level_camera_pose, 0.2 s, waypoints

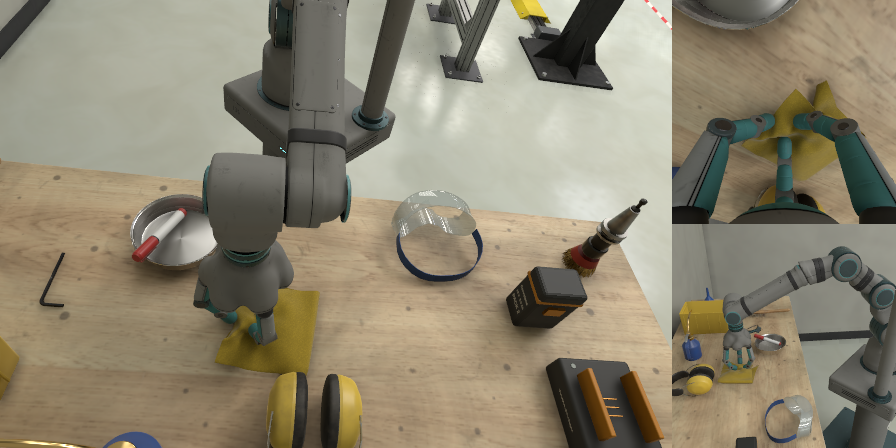R -43 635 310, 0 100 -1, 100 0 4, 31, tips 0 -26 179, 22 13 178, -21 13 178. Camera 654, 12 78 62, 99 -15 0
R489659327500600499600500504031t500500500i500500500m500500500

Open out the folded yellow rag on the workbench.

R489659328500600500600500504033m498500502
